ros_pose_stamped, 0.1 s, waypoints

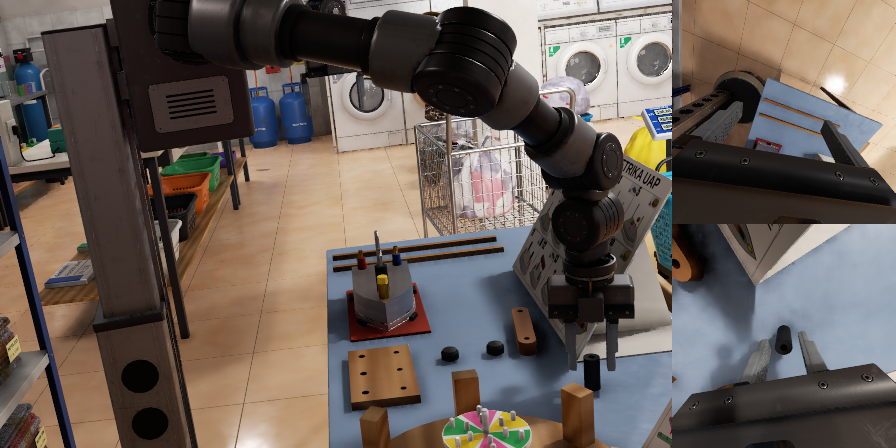R 532 -439 43, -1 0 -100, 90 -43 -1, 40. L 360 400 328, 0 0 -100, 100 -2 0, 110. Base. Camera 51 -1379 582, 15 95 -28, 97 -19 -12
right_pose: {position: {x: 0.5324, y: -0.4389, z: 0.0434}, orientation: {x: -0.847, y: -0.532, z: 0.002, w: 0.002}}
right_gripper: {position: 0.0399}
left_pose: {position: {x: 0.3602, y: 0.4003, z: 0.3282}, orientation: {x: -0.715, y: -0.699, z: 0.000, w: 0.002}}
left_gripper: {position: 0.1100}
base: {forward: 0.0000, left: 0.0000, turn_left: 0.000}

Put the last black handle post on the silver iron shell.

right_pose: {position: {x: 0.5318, y: -0.4388, z: 0.0406}, orientation: {x: -0.847, y: -0.532, z: 0.002, w: 0.002}}
left_pose: {position: {x: 0.3592, y: 0.4010, z: 0.3281}, orientation: {x: -0.713, y: -0.702, z: -0.001, w: 0.003}}
base: {forward: 0.0001, left: 0.0000, turn_left: 0.000}
